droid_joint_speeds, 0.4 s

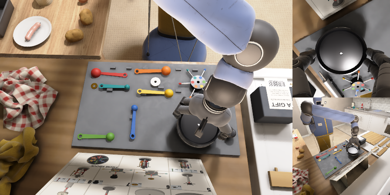R joints 116 -1 -117 75 -70 31 -83, 841 154 915, 0 0 -100, -37 -93 0, 128, tips 0 -78 177, 15 73 178, -15 73 178. Torso joints 530. Base. Camera 1040 48 1555, -37 -12 -92, -21 98 -5

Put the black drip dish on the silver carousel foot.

[-0.02, 0.00, -0.01, 0.00, 0.01, -0.02, 0.01, 0.25, 0.000, 0.000, 0.000, 0.000, 0.000, 0.000, 0.000, 0.000, 0.000, 0.000, 0.000, 0.000, 0.000]
